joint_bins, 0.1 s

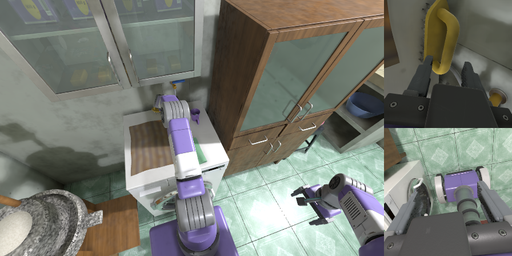R joints -40 48 -11 87 -11 56 39, 450 77 183, 0 0 -100, 0 -100 0, 94. L joints 84 41 -14 68 69 14 23, 32 881 117, 9 70 -71, 9 70 71, 50. Torso joints 280. Camera -8 72 862, 18 59 -79, 96 -29 0

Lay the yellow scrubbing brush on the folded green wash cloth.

128 128 128 128 128 128 128 255 127 132 125 123 126 130 132 135 128
